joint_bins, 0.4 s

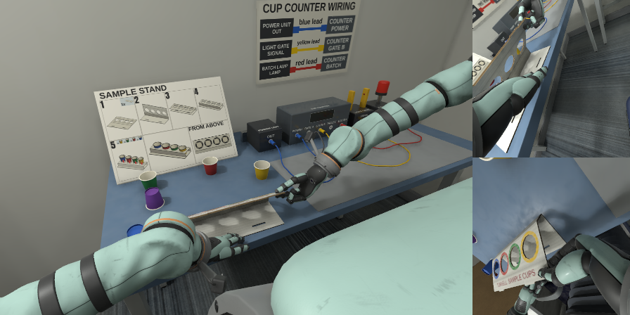R joints 92 69 -108 118 -31 21 -90, 415 -60 84, -1 100 -1, -3 -1 -100, 0, tips 16 31 104, 14 41 105, 5 38 53. L joints 39 63 -55 139 63 -71 57, 334 116 -2, -12 -5 -99, -69 72 5, 25, tips 47 -87 62, 22 -120 81, 3 -129 86. Torso joints 211. Base. Camera 53 185 444, 80 -31 -51, -38 -93 -4

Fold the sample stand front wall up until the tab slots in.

125 129 123 138 112 93 119 0 128 128 128 128 128 128 128 128 128 128 127 128 128 128 127 129 30 128 128 128 128 128 128 128 128 128 128 128 128 128
